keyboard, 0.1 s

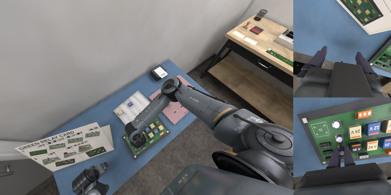R -43 829 44, 0 100 0, 82 0 57, 16. L -268 777 -124, 0 100 0, 68 0 74, 94. Base. Camera 1737, 0 90 43, 100 0 0

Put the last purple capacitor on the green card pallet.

R> f2 e1 x8
